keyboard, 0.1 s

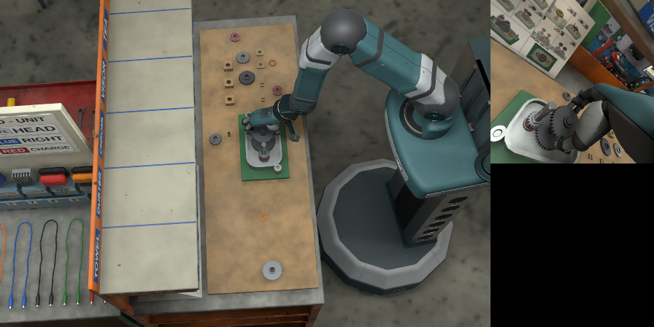R -22 1703 785, 0 100 0, -98 0 18, 59, tips 15 8 125, 24 82 125, 6 82 125. Camera 1827, -4 93 37, 100 4 0

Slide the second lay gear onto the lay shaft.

> f12 w1 x15
